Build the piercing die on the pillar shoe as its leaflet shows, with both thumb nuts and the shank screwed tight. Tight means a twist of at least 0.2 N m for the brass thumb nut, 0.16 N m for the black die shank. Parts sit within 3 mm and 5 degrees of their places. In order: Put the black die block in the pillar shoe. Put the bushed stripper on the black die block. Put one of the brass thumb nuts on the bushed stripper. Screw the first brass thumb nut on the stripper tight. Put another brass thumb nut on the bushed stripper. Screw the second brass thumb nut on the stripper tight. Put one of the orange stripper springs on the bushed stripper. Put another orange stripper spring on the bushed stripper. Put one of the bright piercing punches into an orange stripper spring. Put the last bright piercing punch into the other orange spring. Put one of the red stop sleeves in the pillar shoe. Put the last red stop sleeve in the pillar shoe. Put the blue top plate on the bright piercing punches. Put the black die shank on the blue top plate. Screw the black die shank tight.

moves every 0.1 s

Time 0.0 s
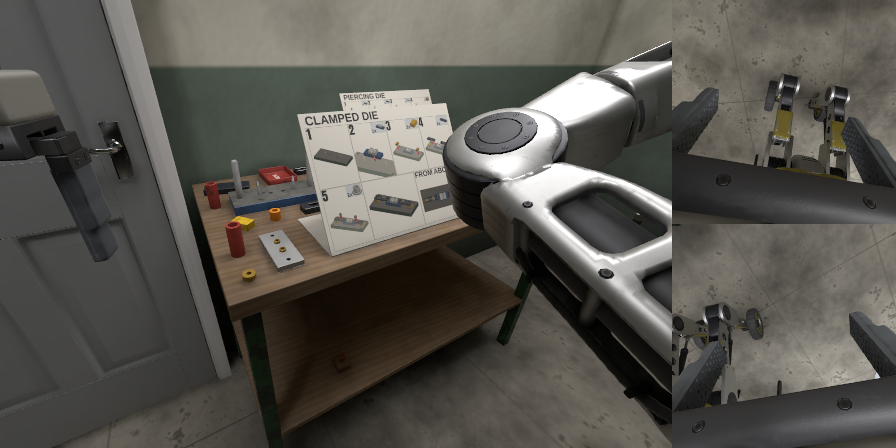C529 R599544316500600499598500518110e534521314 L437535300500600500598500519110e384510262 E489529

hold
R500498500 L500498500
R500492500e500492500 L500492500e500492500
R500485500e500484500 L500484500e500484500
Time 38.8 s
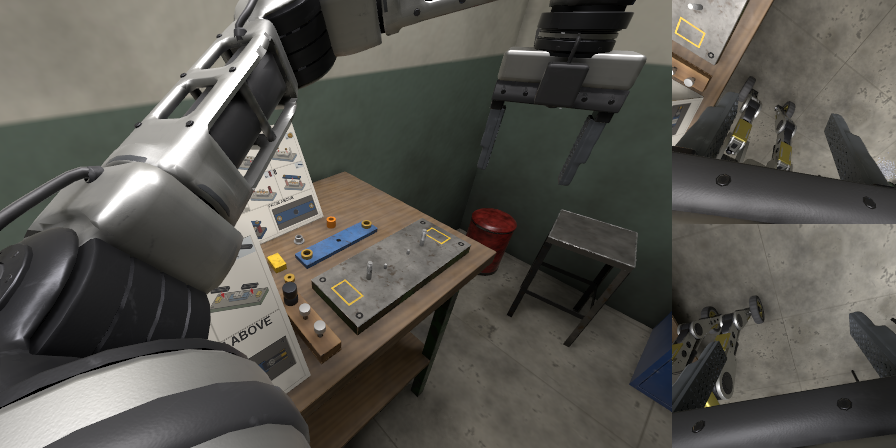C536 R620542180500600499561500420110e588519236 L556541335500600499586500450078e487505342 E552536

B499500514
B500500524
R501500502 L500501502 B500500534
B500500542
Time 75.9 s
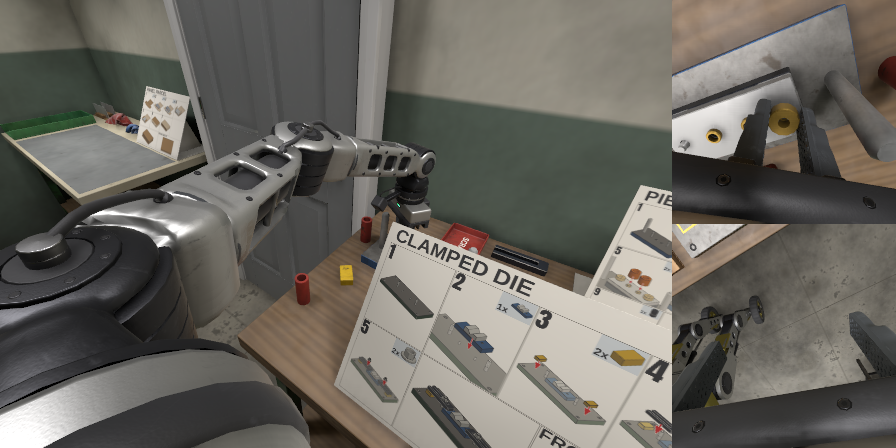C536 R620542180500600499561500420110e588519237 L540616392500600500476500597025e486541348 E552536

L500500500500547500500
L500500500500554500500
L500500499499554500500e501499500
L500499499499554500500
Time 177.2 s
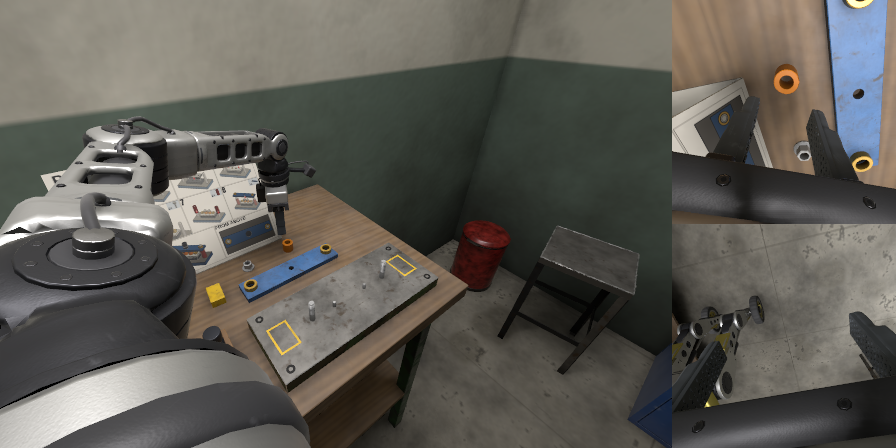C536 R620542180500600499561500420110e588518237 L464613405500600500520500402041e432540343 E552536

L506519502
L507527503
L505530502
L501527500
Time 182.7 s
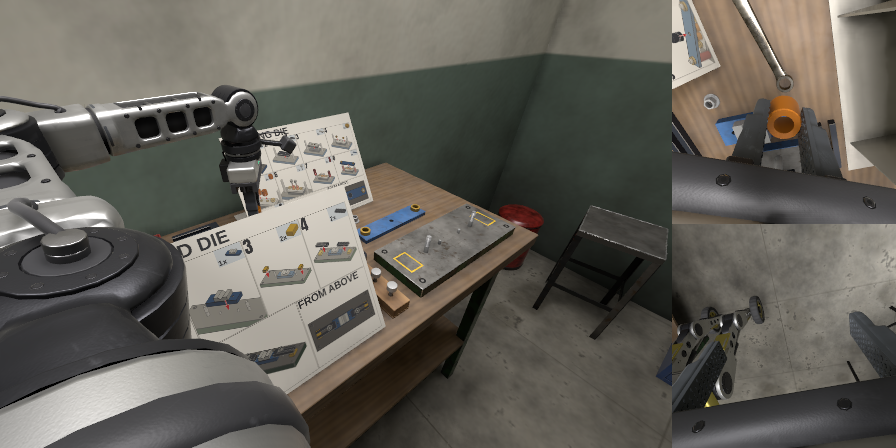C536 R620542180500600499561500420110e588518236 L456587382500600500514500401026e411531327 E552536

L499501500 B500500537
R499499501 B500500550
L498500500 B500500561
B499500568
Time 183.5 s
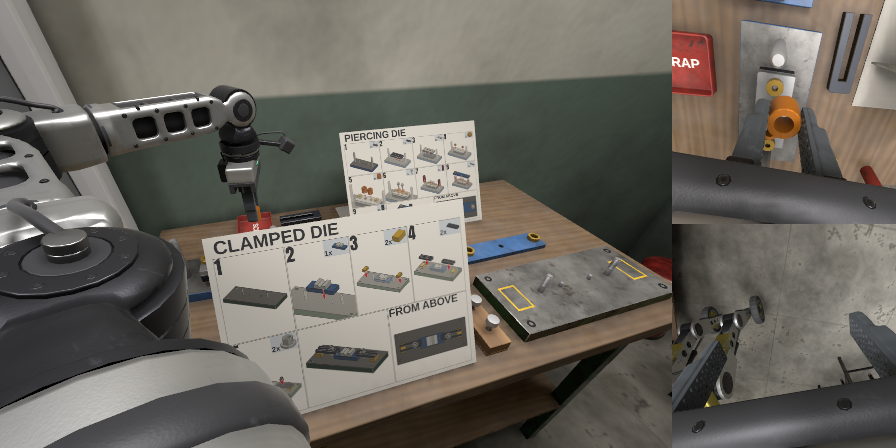C536 R620542181500600499561500420110e588519234 L456588382500600500514500401026e412531328 E552536

B500500552
B500500539
R500500499 L501499500 B500500524
L502499500
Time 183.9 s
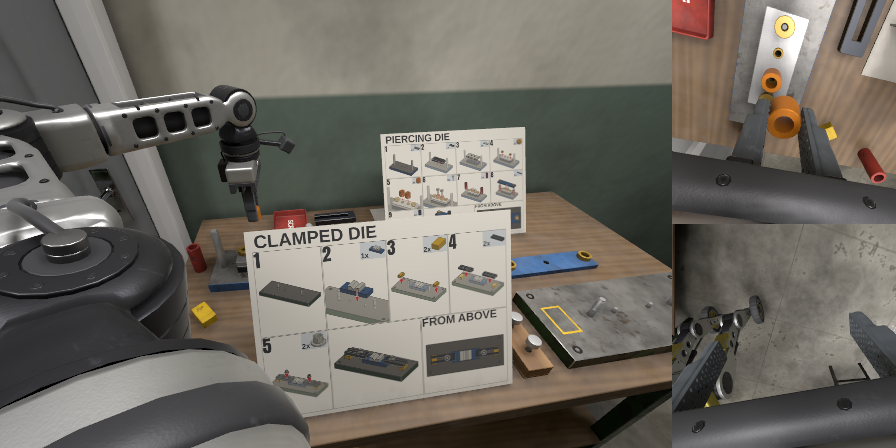C536 R620542181500600499561499420110e588519236 L456587382500600500514500401026e410531327 E552536

R500500498 L503500500
hold
L500500500
hold
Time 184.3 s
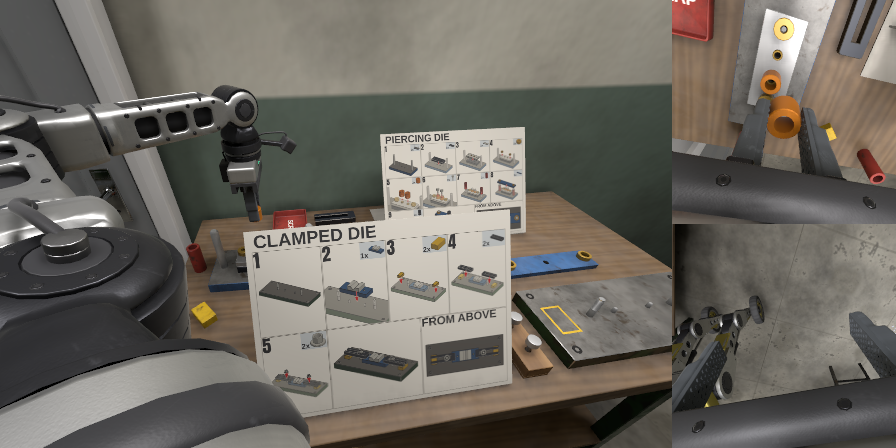C536 R620542180500600499561500420110e588518237 L456587382500600500514500401026e410531327 E552536

hold
hold
L502504504500501500500
L504508508500502500500
L505510509500503500500
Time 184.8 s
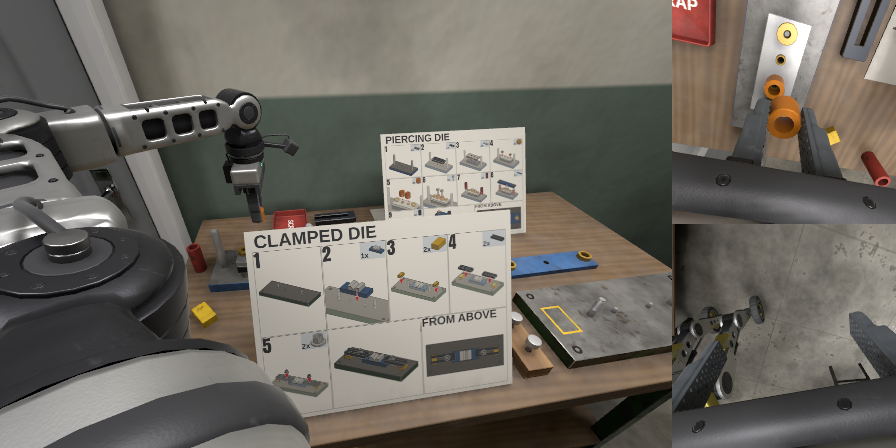C536 R620542180500600499561500420110e588518236 L457590384500600500512500401026e411531328 E552536

L504510508501503500500
L503507505
hold
hold
hold
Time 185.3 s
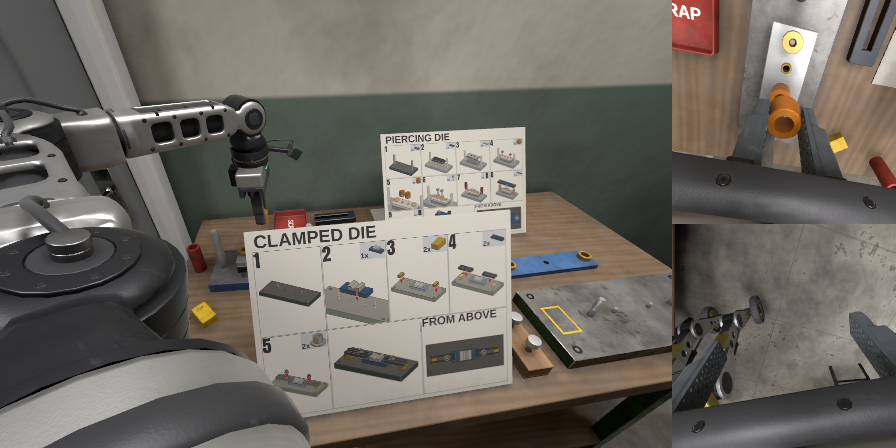C536 R620542180500600499561500420110e588518237 L459592386500600500509500400026e413532330 E552536

L502505500
L504512500
L507523502
L509531502
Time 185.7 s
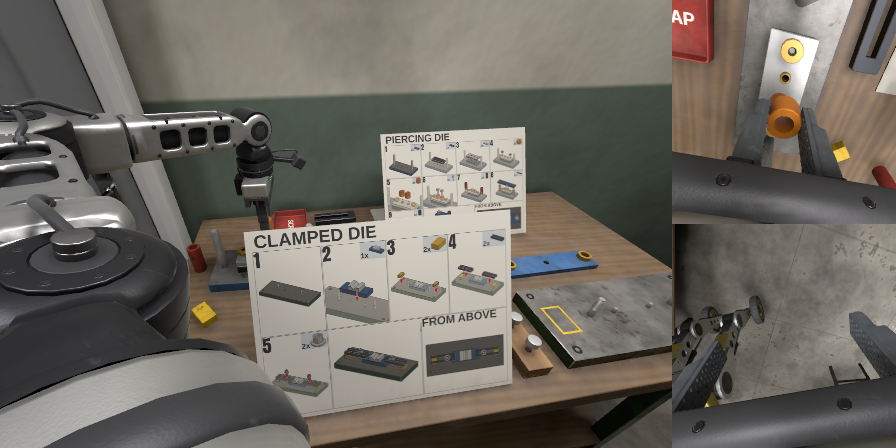C536 R620542180500600499561500420110e588518237 L461599386500600500509500400026e414532331 E552536

L507532501
L503529500
L500522500
L500515500
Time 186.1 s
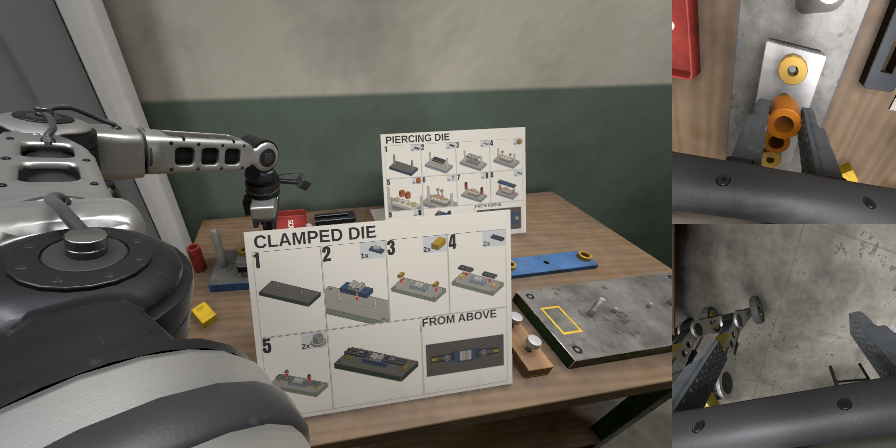C536 R620542180500600499561500420110e588518237 L462610386500600500509500400026e417533334 E552536

L500507500
L500502500
L499500500499500500500
hold
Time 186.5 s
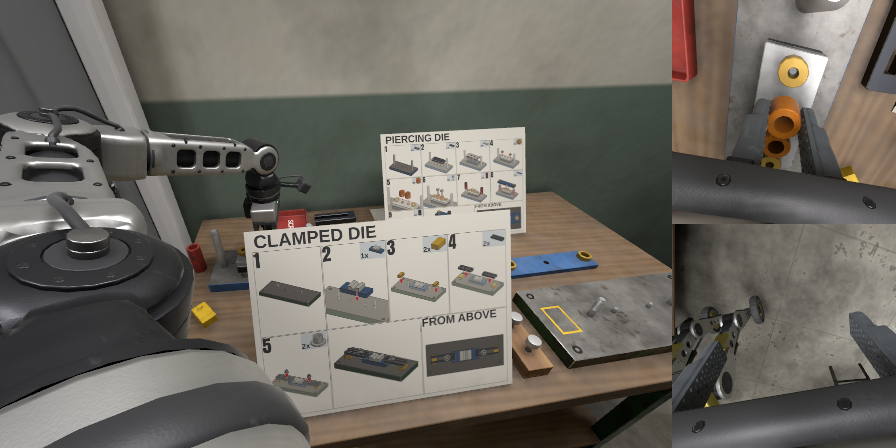C536 R620542180500600499561500420110e588518237 L462611386500600500509500400026e418533334 E552536

hold
hold
L501502499
L501504499501500500500
L500506500
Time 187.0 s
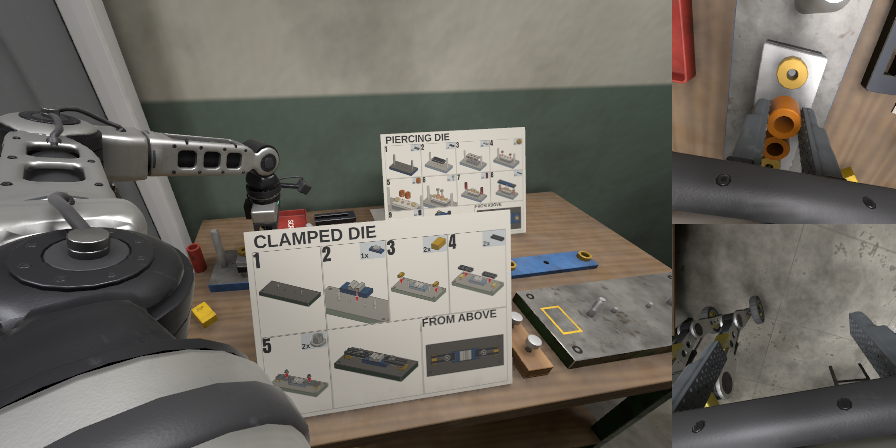C536 R620542180500600499561500420110e588518237 L462612386500600500509500400026e418533334 E552536

L499506501
L500505501
L500505500
hold
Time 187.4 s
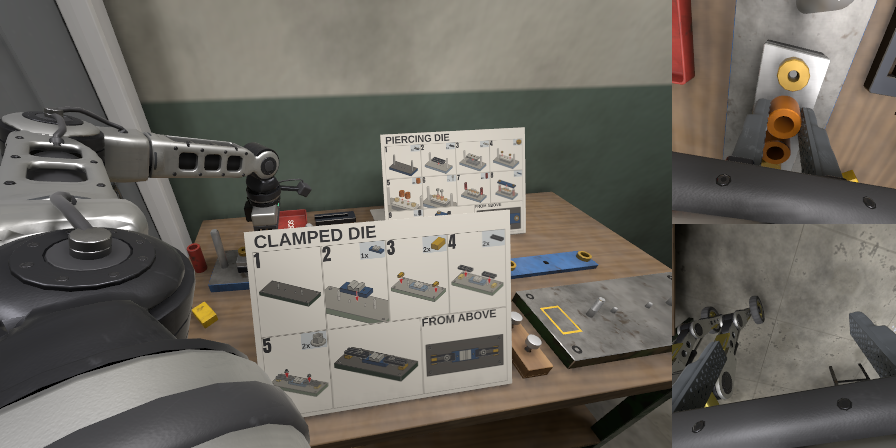C536 R620542180500600499561500420110e588518237 L462613386500600500510500400026e418534335 E552536

L500501501
hold
hold
hold
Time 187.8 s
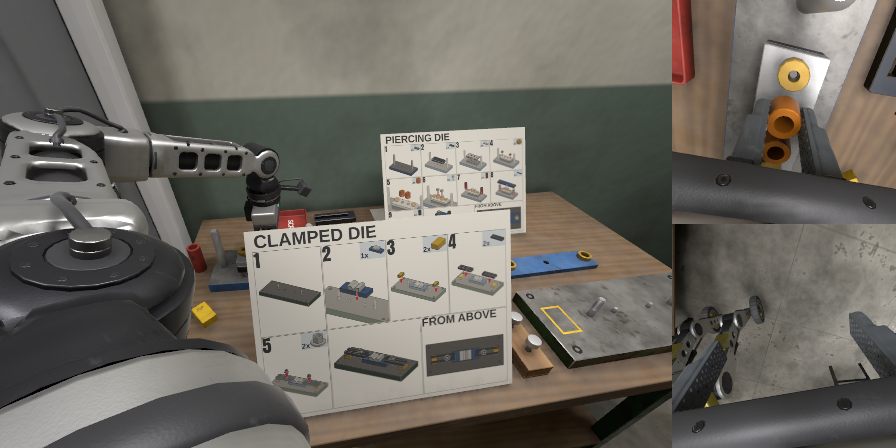C536 R620542180500600499561500420110e588518237 L462613386500600500509500400026e418534335 E552536

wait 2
L500502500
hold
L501503500
L501504501
L501504500
L502504499
hold
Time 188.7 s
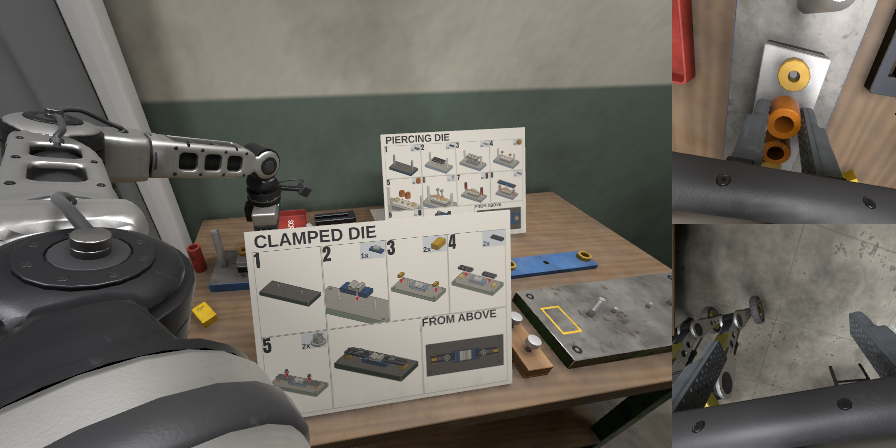C536 R620542180500600499561500420110e588518237 L462613386500600501510501400026e418534335 E552536

hold
L502505499
hold
L501505499
hold
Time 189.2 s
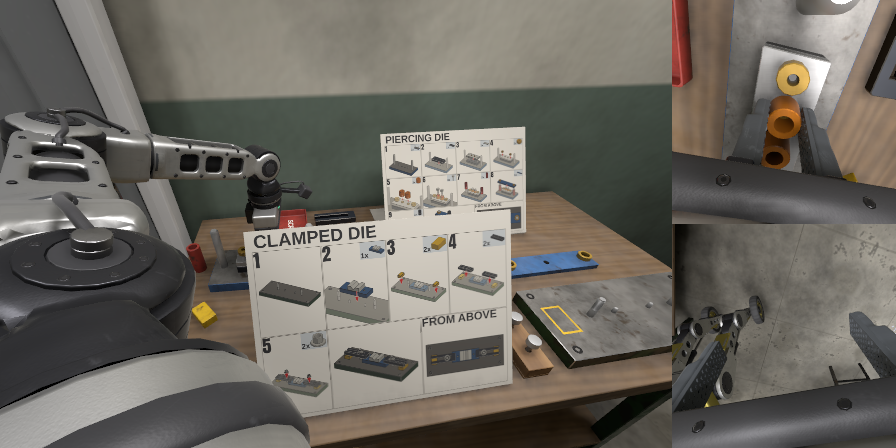C536 R620542180500600499561500420110e588518236 L462615386500600500509500400026e418534335 E552536

hold
hold
L501501499
hold
hold
L500500500
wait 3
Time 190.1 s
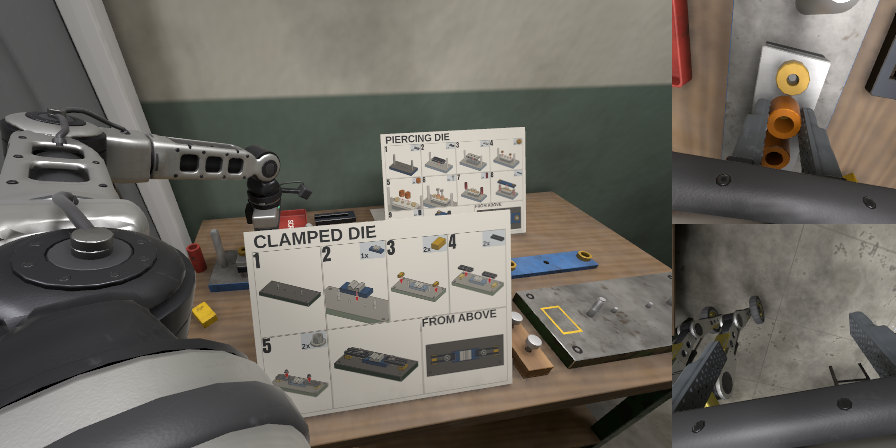C536 R620542180500600499561500420110e588518237 L462615386500600500509500400026e418534335 E552536

L500500500500500500516
L501501499
hold
hold
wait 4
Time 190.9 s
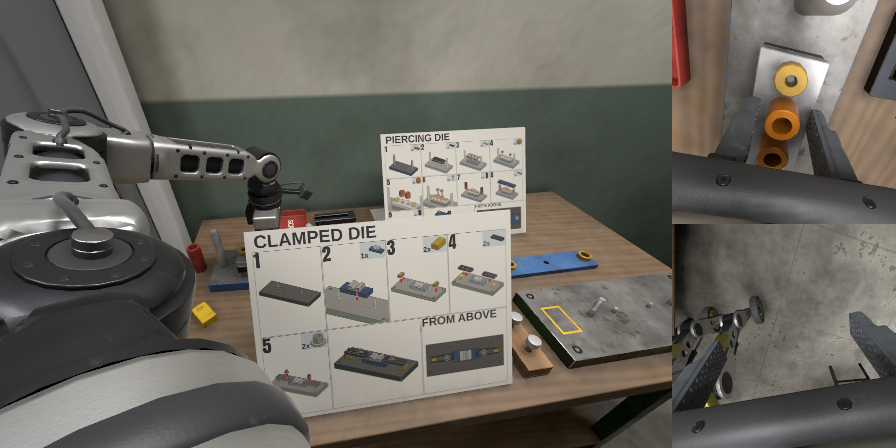C536 R620542180500600499561500420110e588518237 L462615386500600500509500400042e418534335 E552536

L500494500
L501486499
L505475497
L510466496500499500500
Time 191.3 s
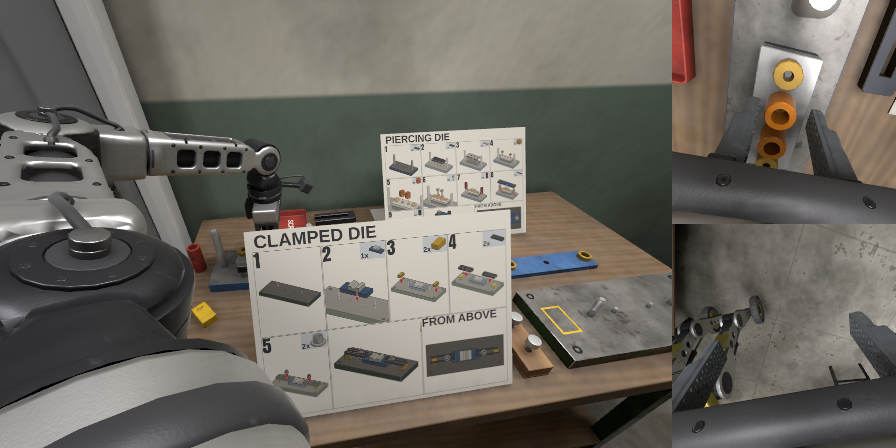C536 R620542180500600499561500420110e588518236 L463609385500600500509500400042e417533334 E552536

L518459494
L525454493499498500500
L526452493499498500500
L525452494500498500500
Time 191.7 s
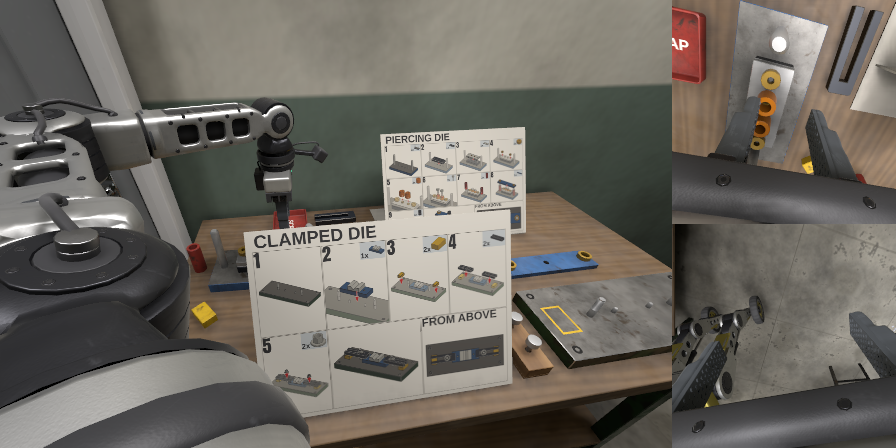C536 R620542180500600499561500420110e588518237 L473590382500600500512500401042e418533335 E552536

L525453493500498500500
L527455492500498500500
L528456490499498500500
L527457489
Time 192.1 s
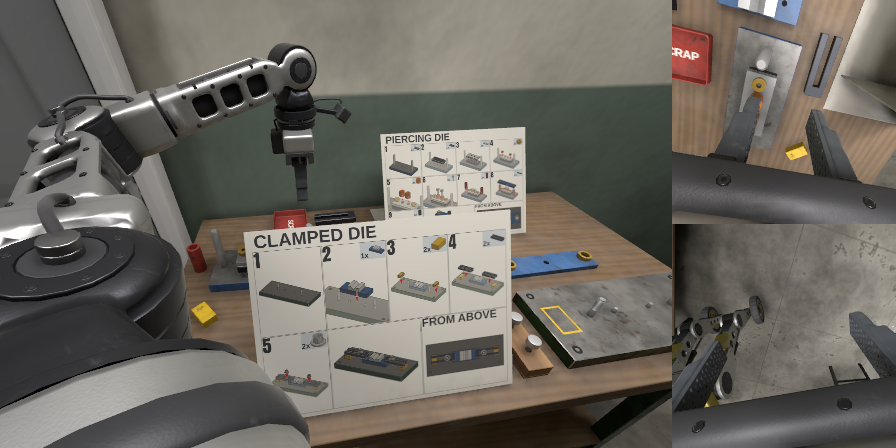C536 R620542180500600499561500420110e588518237 L484570379500600500515500401042e426534340 E552536

L523465489500499500500
L519474490500499500500
Re500500500 L518479491e516492508
L519479490e515484505
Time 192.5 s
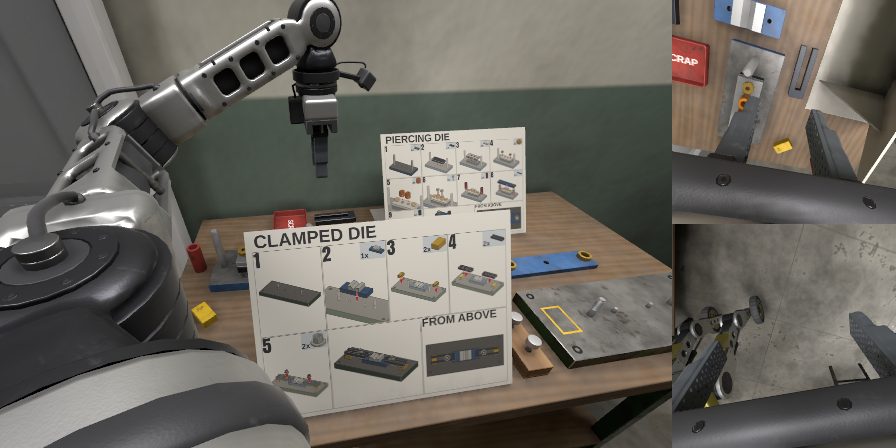C536 R620542180500600499561500420110e588518237 L493557374500600500516500401042e434533345 E552536

L526478484e517481506
L534478478e523479507
L541481474e527479507
L543485472e531482507
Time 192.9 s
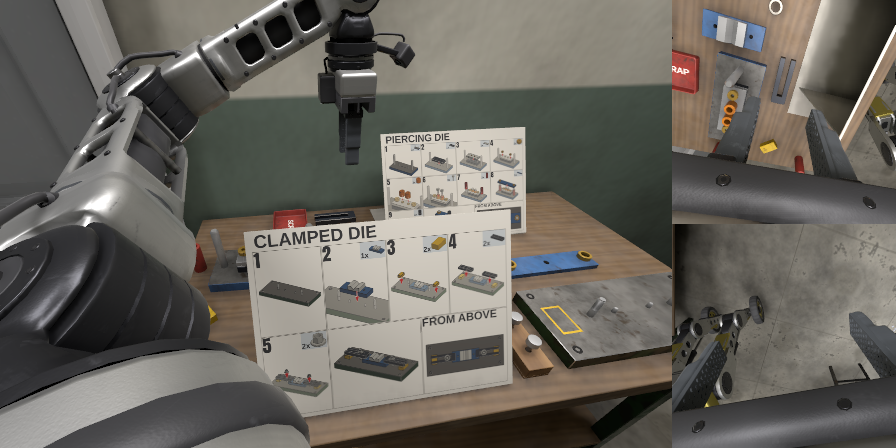C536 R620542180500600499561500420110e588518237 L506548365500600500516500401042e444524347 E552536

L544491470500501500500e533485506
L545496469e533482503
L545499468500501500500e535482501
L545499468500502500500e537486500
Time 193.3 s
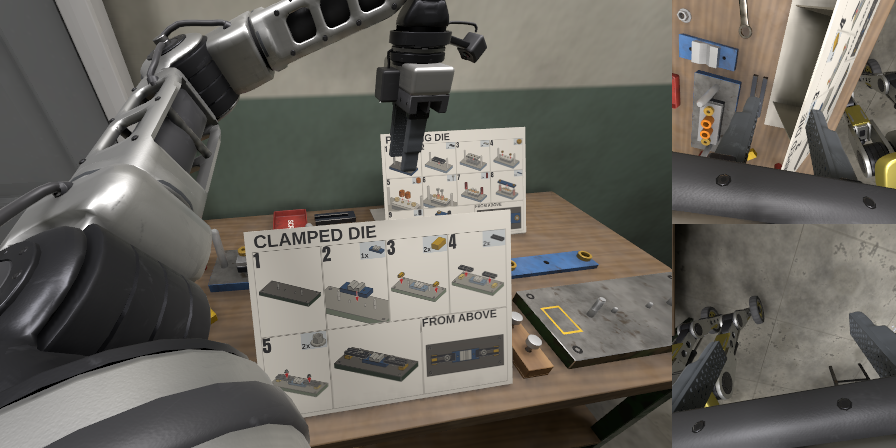C536 R620542180500600499561500420110e588518237 L525545352500600501515501401042e458516349 E552536

L544499468e539490499
L543499467499502499500e539489496
L543500467
L545500468
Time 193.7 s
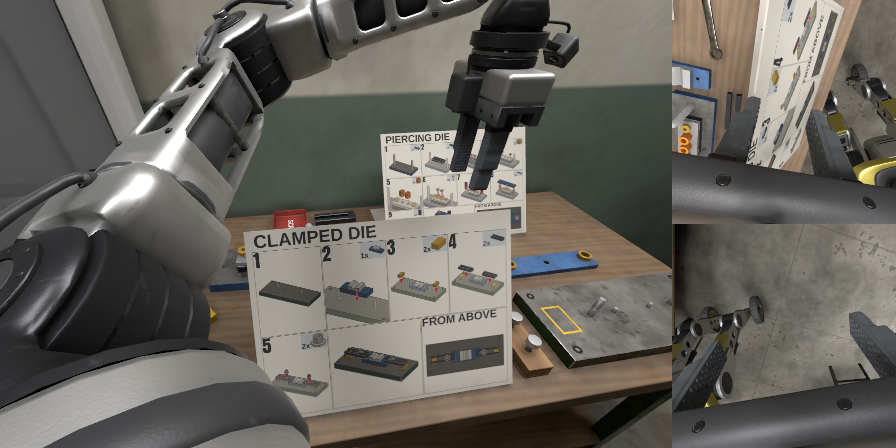C536 R620541180500600499561500420110e588518237 L544545338500600500513500401042e476511347 E552536

L545507471500501500500
L543515476
L539526481
L536535484e530511491
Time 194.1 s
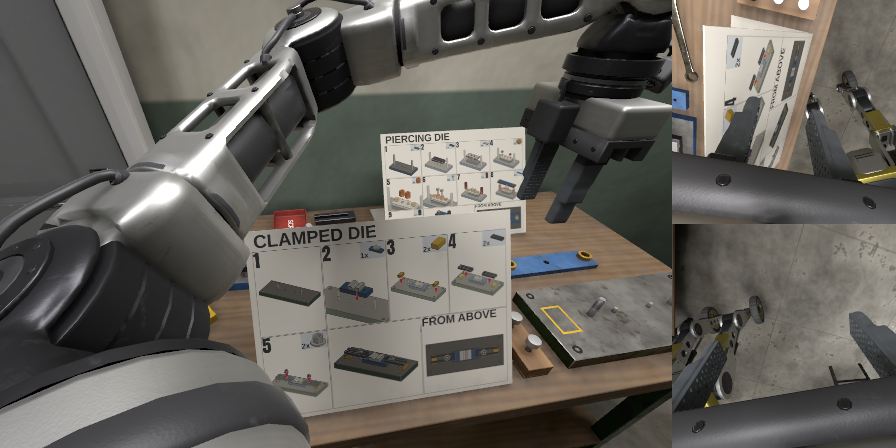C536 R620541180500600499561500420110e588518237 L562551327499600500512500401042e494512342 E552536

L531543490500499499500e525515493
L526548496500498499500e520519495
L521552501500498499500
L518554504500498499500
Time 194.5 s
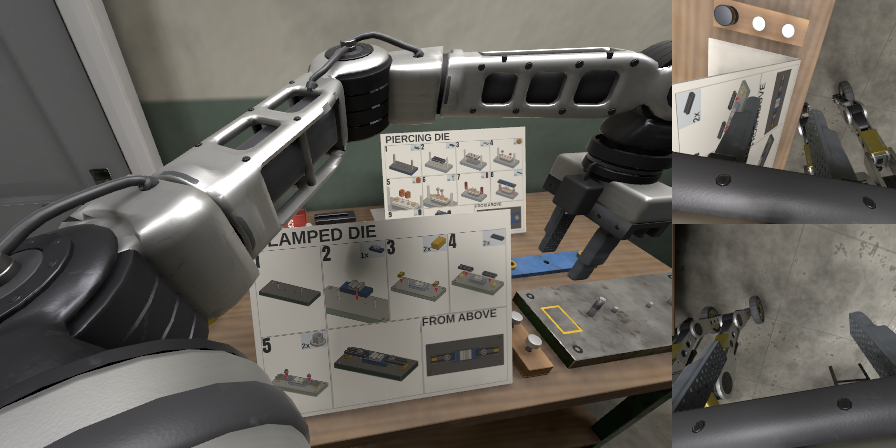C536 R620541180500600499561500420110e588518237 L574571323499600500514500401042e504520339 E552536

L516555506500497500500
L515554506500497500500
L514548506
L513541505500498499500
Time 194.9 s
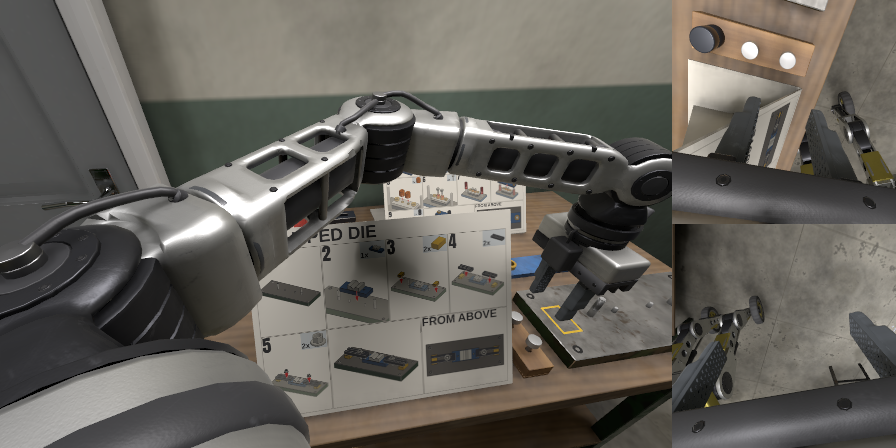C536 R620541180500600499561500420110e588518236 L581594326499600500518500402042e510532337 E552536

L510530504
L506518503
L503508502
hold
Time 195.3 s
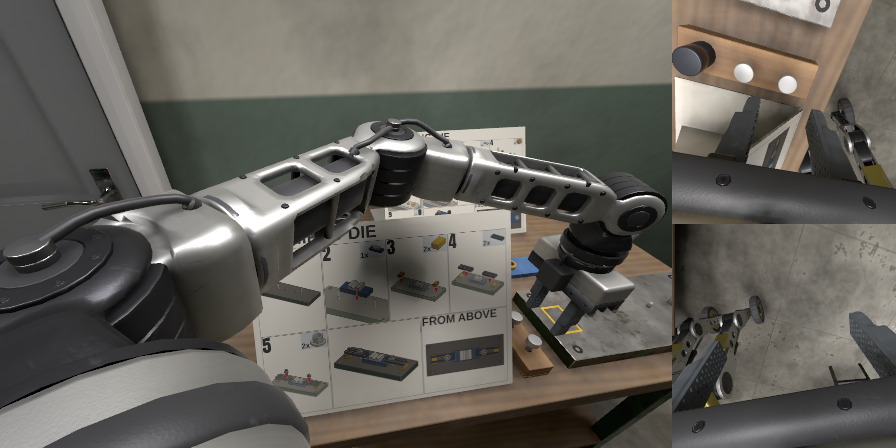C536 R620541180500600499561500420110e588518236 L584603327500600499519500402042e513537335 E552536

hold
hold
L501504500500500500493
L502509499
L503518498
